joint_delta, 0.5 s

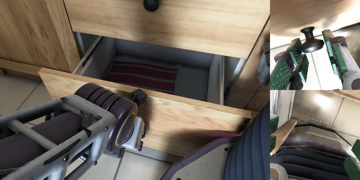R joints 27 16 -73 97 30 -90 72, 347 53 346, 0 0 -100, 0 -100 0, 112. L joints -43 23 -4 100 11 -34 13, 238 350 178, 37 0 -93, 0 -100 0, 36. Torso joints 34. Camera 26 261 616, 62 21 -75, 29 -96 -2

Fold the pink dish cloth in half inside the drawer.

L472500512537490487505514
